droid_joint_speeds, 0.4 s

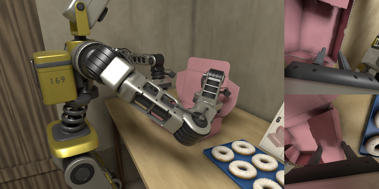R joints 41 38 -38 95 -113 99 -146, 459 -198 81, -1 26 -97, 6 -96 -26, 63. L joints 76 24 -86 105 80 -80 -5, 385 -4 119, -1 -22 -98, -100 -7 3, 39. Torso joints 426. Base. Camera -119 -773 477, 43 84 -32, 88 -47 -5

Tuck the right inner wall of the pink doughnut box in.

[0.00, 0.00, 0.00, 0.00, 0.00, 0.00, 0.00, 0.43, -0.20, 0.72, 0.31, 0.03, 0.49, 0.46, -0.77, 0.59, 0.000, 0.000, 0.000, 0.000]
